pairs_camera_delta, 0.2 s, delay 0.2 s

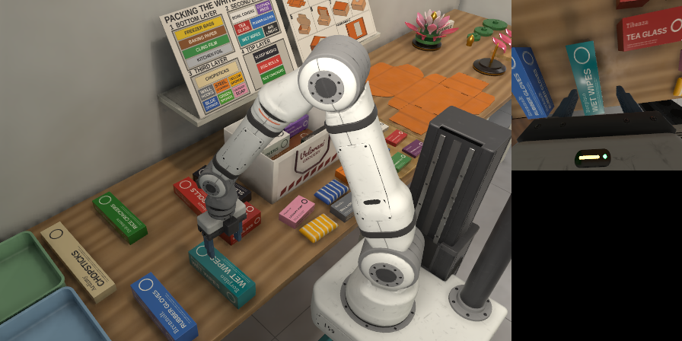R -78 183 1117, 1 76 66, 77 -43 48, 73. Base. Camera 986, 0 -76 -65

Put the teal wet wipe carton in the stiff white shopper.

position x=-13 y=+21 z=-8 rotation rx=-0.5 ry=-3.0 rz=-1.9
